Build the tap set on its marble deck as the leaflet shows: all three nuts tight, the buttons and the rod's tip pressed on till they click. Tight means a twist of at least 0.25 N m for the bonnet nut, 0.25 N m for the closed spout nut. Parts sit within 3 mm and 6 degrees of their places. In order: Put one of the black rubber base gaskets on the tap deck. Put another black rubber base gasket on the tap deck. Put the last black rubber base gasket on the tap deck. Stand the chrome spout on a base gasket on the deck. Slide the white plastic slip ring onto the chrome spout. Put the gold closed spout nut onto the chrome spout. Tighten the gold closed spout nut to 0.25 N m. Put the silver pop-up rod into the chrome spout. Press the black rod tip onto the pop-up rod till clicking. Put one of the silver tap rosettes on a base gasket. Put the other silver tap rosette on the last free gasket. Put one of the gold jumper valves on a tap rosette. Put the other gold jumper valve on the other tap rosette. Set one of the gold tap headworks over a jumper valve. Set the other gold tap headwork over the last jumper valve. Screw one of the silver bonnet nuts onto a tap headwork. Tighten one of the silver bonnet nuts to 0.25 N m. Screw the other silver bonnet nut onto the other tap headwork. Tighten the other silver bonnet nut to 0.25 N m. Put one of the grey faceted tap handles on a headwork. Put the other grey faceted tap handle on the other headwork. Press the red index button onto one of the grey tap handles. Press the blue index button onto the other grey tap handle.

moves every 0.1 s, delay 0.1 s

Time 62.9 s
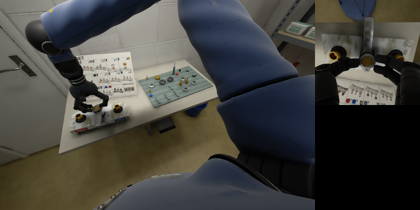C550 R416617346500600498406499467033t500470659i515526660m485526660e514495374

R500505498e497502500
R499505499
R499504499m500497499
R500504499
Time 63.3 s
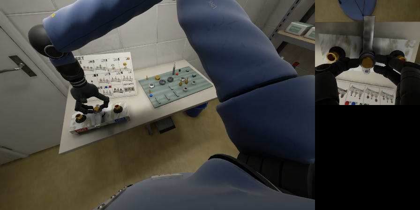C550 R416619346500600498406500467033t500470659i515526660m485526660e514496375

R500502499
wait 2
R499500499t500503499i500497499m500498500
Rt500501500i500499500m500499500
Rt500499500i500501500m500501500
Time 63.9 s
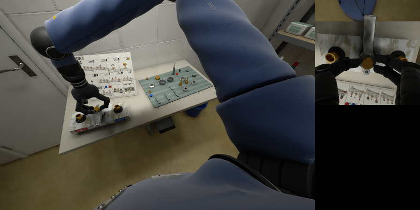C550 R416620346500600498406499467033t500470658i515526660m485527660e513497375

Rt500497500i500503500m500503500
Rt500496500i500504500m500504500
Rt500495500i500505500m500505500
Rt500497500m500505500
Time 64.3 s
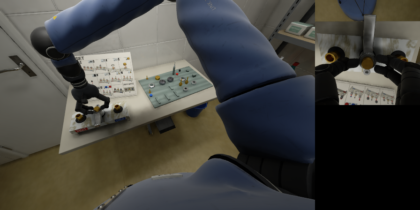C550 R416621346500600498406499467039t500467659i515529661m485529660e513497375

Rt500499500i500503500
R500497498m500501500
R500488499
R499479499
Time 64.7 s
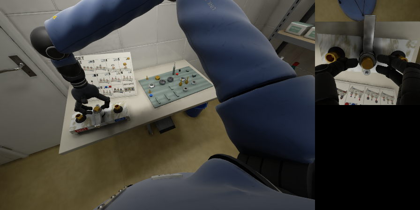C550 R416620346500600498406499467044t500465658i515532661m485533660e514497375

R499473499500500499500
R499473498
R499482499
hold
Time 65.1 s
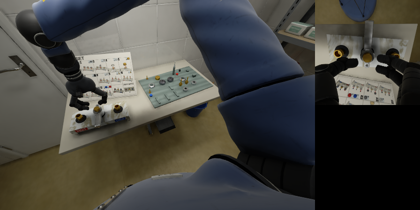C550 R416610346501600498406500467044t500466658i515532661m485533660e515491373

hold
hold
Rt500500501i500501500m500501501
Rt500493508i500508507m500507507
Rt500476517i500527517m500527517
